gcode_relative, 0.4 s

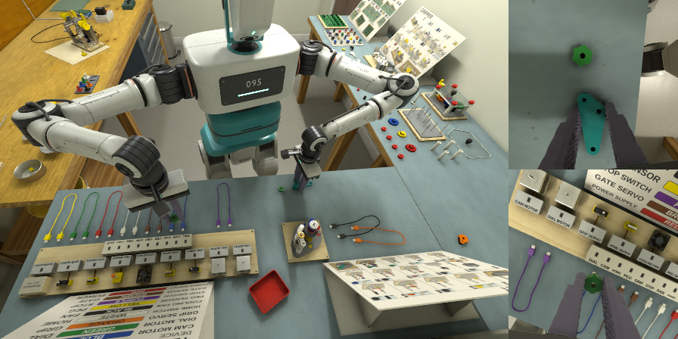R 391 -321 198, 0 0 -100, 2 -100 0, 23. L 320 136 14, 0 0 -100, -100 8 0, 33. Base. Camera 709 -224 782, -54 23 -81, 36 93 2

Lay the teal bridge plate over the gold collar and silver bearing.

T1 G91 G1 X0.0 Y0.0 Z0.0 A0.0 B0.0 C0.0 S0.5
T2 G91 G1 X18.8 Y-10.5 Z44.7 A0.4 B0.1 C3.4 S0.2
